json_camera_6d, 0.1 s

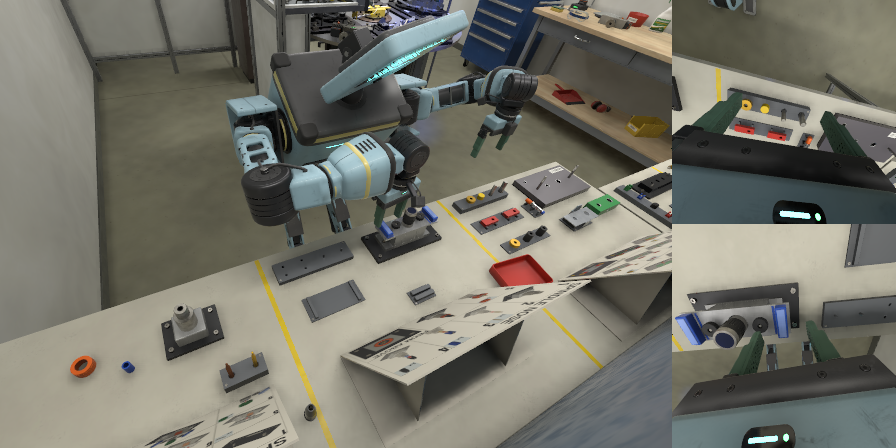R 138 -18 853, -9 68 73, -82 37 -44, 60. L 500 -246 1065, -9 68 72, 87 -29 39, 110. Base. Camera 734, 8 -68 -73
{"right": {"position": [0.138, -0.018, 0.853], "rotation": [0.566, 0.638, -0.522, -0.820, 0.368, -0.438], "gripper": 0.060}, "left": {"position": [0.500, -0.246, 1.065], "rotation": [-0.476, -0.669, 0.570, 0.874, -0.293, 0.386], "gripper": 0.110}, "base": [0.000, 0.000, 0.000]}

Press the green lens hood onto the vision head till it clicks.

{"right": {"position": [0.137, -0.016, 0.852], "rotation": [0.565, 0.639, -0.522, -0.820, 0.369, -0.437], "gripper": 0.060}, "left": {"position": [0.500, -0.245, 1.064], "rotation": [-0.476, -0.670, 0.570, 0.875, -0.294, 0.385], "gripper": 0.110}, "base": [0.006, -0.011, 0.000]}
